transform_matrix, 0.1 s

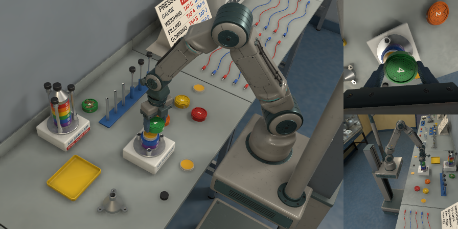R 457 118 168, 0 0 -100, -31 -95 0, 69. Base. Camera -51 996 1249, 32 -63 -71, -85 -52 8
matrix: 0.951 -0.310 0.002 0.457 -0.310 -0.951 -0.004 0.118 0.003 0.003 -1.000 0.168; gripper: 0.069
base: 0.000 0.000 0.000

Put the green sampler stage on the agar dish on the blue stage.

matrix: 0.935 -0.355 -0.001 0.465 -0.355 -0.935 0.000 0.130 -0.001 0.000 -1.000 0.161; gripper: 0.059
